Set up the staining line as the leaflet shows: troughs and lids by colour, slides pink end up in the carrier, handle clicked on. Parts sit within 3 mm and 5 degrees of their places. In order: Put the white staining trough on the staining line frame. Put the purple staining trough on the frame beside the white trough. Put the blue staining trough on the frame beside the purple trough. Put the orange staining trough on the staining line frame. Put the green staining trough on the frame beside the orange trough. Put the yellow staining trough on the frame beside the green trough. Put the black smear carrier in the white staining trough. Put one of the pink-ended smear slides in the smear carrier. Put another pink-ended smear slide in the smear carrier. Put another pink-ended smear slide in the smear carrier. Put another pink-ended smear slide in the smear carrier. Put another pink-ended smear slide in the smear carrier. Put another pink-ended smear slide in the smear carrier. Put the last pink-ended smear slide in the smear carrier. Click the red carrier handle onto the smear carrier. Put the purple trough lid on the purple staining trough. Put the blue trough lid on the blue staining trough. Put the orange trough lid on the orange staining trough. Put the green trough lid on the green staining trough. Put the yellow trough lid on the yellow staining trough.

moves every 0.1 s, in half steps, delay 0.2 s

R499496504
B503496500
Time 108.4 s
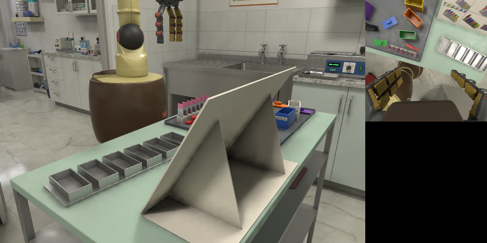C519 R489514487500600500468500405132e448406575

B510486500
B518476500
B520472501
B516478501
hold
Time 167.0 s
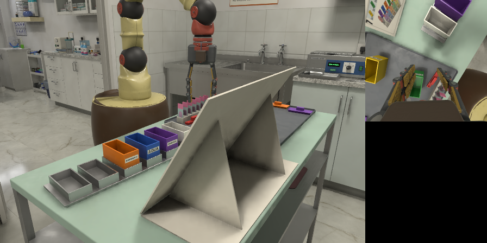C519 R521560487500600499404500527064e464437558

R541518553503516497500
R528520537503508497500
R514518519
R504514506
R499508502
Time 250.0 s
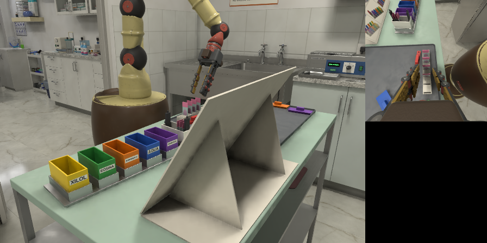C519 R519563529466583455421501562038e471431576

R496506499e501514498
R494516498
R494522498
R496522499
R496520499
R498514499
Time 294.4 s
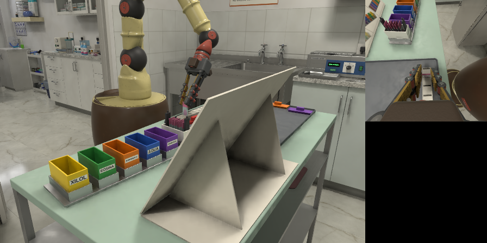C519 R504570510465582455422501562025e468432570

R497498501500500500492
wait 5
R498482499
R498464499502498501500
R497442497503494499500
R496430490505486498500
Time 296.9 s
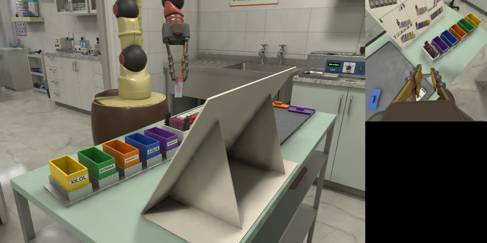C519 R497539481512588454403500476025e439426588

R482490452491464501500
R484494453489466500500
R485496455487466499500
R485500455487468499500
R486506460487470499500
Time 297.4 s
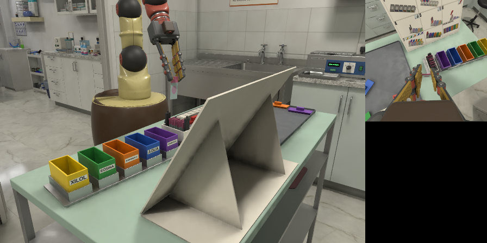C519 R494537467528584454416498446025e442426583

R488516465490476498500
R490528472492484499500
R493528484494492500500
R495522496
R499510504
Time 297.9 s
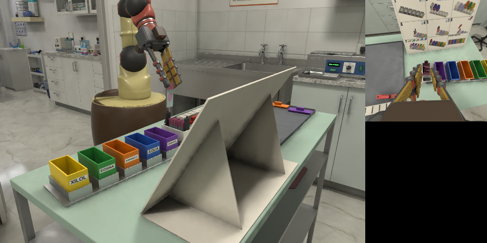C519 R491542457539580454429494429025e445428572

hold
R499498504
R499498504500498500500
R499498502
hold
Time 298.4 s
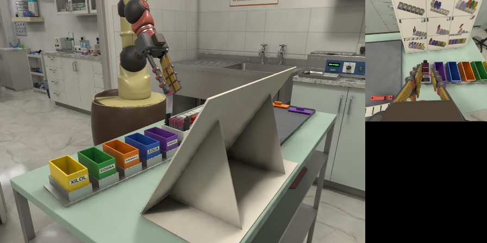C519 R491545457539579453430493429025e445428571

hold
R499496504
hold
R500496506
R500496506
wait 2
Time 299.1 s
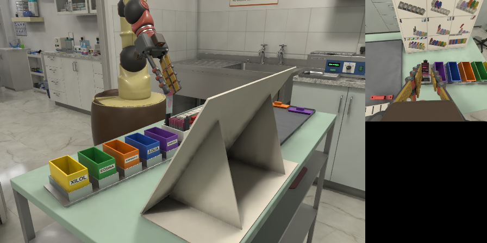C519 R491545457540579453430493429025e445428572

hold
R497504501502500501500
R497516501504502500500
R499530502
R499538502500500500500
R499540504
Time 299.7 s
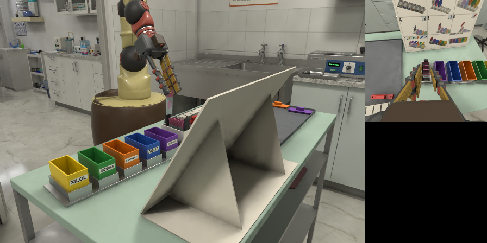C519 R491548457539580455430495429025e446429568

R499540504
R499532504
R497522503
R497512503
R499506504
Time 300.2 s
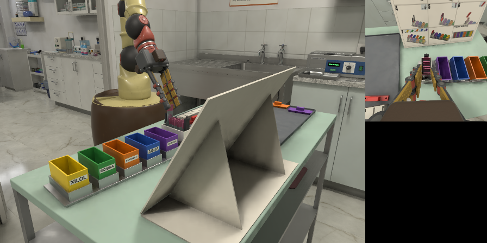C519 R491558457539580455430494429025e447433563

hold
R501500503
hold
R499498502503500499500
R496498500506500496500
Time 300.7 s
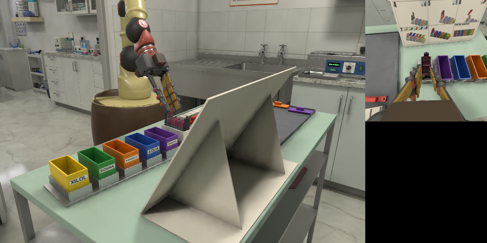C519 R491561457539580455430494429025e447433562

R493500497507500492500
R493506497505500493500
R494512500503500497500
R497516503
R499516504
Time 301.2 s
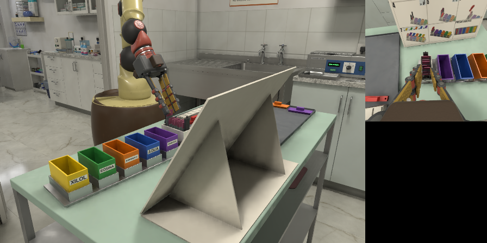C519 R490562456543580458430501429025e447434558

R499510502
R499504502
hold
hold
R499498504501500498514
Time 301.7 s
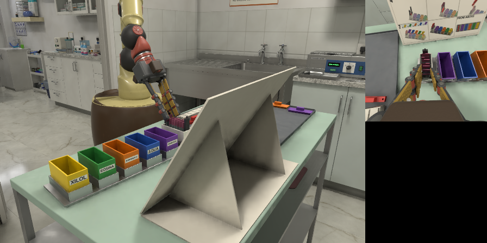C519 R490566456543580459430501429025e447435557

R499498504501500498511
R499498502500500500500
hold
hold
hold
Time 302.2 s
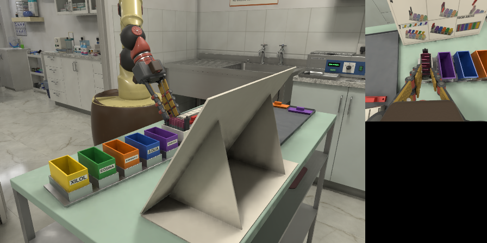C519 R490566456543580459430501429026e447436556

hold
hold
R499482504
R499468504
R500456506500502500500
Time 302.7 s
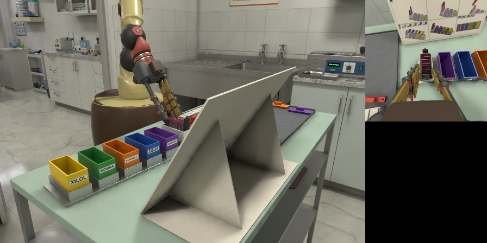C519 R490566456543580459430501429036e447435557

R504454510503504499486
R509460521509510499500
R514472529516518498500
R518482537520524497500
R519490540523528496500
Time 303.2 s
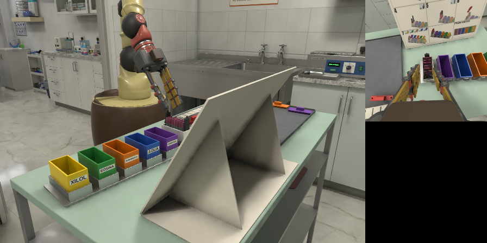C519 R491556459541582460426505433036e446430565

R518494542523530496500
R518496542523530496500
R519498540520530497500
R518500542520530497500
R520500542520532499500
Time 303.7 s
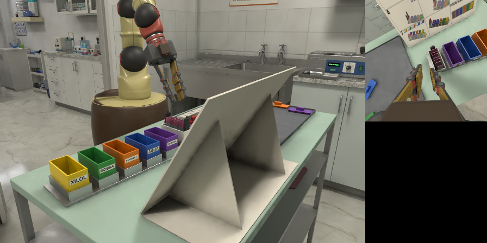C519 R497554469534588468411518457022e447427569

R518502542520532499500
R519504540520532499500
R517504539519532501500
R517506539519534501500
R518508542519534501500
